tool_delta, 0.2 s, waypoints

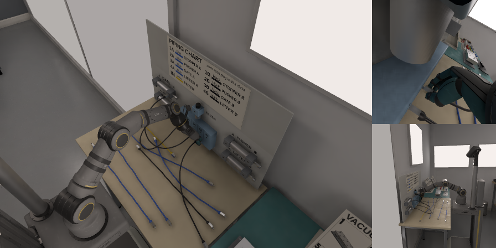R 57 983 748, 21 95 22, 65 4 -76, 7, tips 13 29 104, 19 49 105, 5 49 105. Base. Camera 1058, 0 75 66, 100 -1 0

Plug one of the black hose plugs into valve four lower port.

R505498501500501499493t504531483i497477488m500489494 B500500500
